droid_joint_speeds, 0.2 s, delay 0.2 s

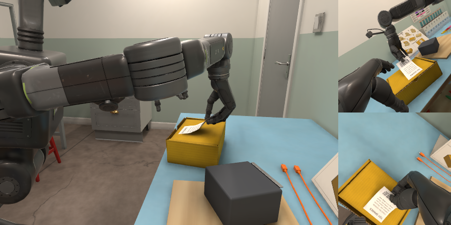R joints 112 32 -93 80 96 -87 77, 564 -123 126, -41 34 -84, 78 -34 -52, 0, tips 15 42 124, 18 52 125, 4 50 125, -13 47 122, -28 49 109. L joints 54 38 -35 127 59 -59 18, 474 33 142, 25 -47 -85, -57 63 -52, 96, tips 15 12 123, 21 -106 124, 3 -106 125, -13 -106 122, -28 -104 102. Torso joints 181. Base. Camera 260 -775 356, 24 93 -29, 97 -25 0

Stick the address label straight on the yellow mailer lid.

[0.00, 0.00, 0.00, 0.00, 0.00, 0.00, 0.00, 1.00, 0.000, 0.000, 0.000, 0.000, 0.000, 0.000, 0.000, 0.000, 0.000, 0.000, 0.000, 0.000, 0.000, 0.000, 0.000, 0.00, 0.00, 0.00, 0.00, 0.00, 0.00, 0.00, 0.00, 0.000, 0.000, 0.000, 0.000, 0.000, 0.000, 0.000, 0.000, 0.000, 0.000, 0.000, 0.000, 0.000, 0.000, 0.000, 0.000, 0.000, 0.000, 0.00]
